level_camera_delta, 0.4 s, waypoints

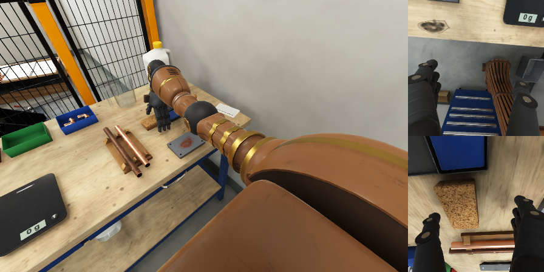R -227 533 653, -19 97 -13, 66 2 -75, 126, tips 0 -76 145, 23 74 147, 0 74 147, -23 74 147. L -532 359 -39, 0 100 0, 75 0 66, 126, tips 0 76 145, 23 -74 147, 0 -74 147, -23 -74 147. Camera 575, 0 70 71, 100 0 0

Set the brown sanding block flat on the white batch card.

R500515500500500500500t500500500i500500500m500500500r500500500 L500500500
